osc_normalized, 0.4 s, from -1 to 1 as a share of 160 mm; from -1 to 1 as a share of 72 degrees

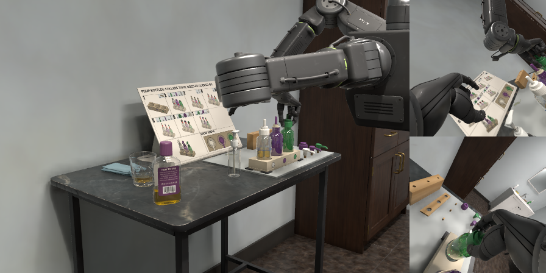R 443 -131 141, -2 -2 -100, -14 -99 2, 25, tips 14 20 104, 20 56 105, 4 58 105, -8 36 48, -18 35 43. L 474 141 222, 48 -43 -77, -57 52 -64, 25, tips 6 -21 104, 17 -79 105, 5 -37 53, -9 -36 47, -17 -35 42. Base. Camera -310 1153 397, 65 -73 -20, -75 -66 -1

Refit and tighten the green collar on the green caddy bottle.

[0.000, 0.000, 0.000, 0.000, 0.000, 0.000, 0.75, -0.013, -0.084, 0.043, 0.003, 0.038, 0.013, 0.005, 0.038, 0.020, 0.000, 0.000, 0.000, 0.000, 0.000, 0.000, 0.000, 0.000, 0.000, 0.000, 0.000, 0.000, 0.39, 0.000, 0.000, 0.000, 0.000, 0.000, 0.000, 0.000, 0.000, 0.000, 0.000, 0.000, 0.000, 0.000, 0.000, 0.000, 0.000, 0.000, 0.000]
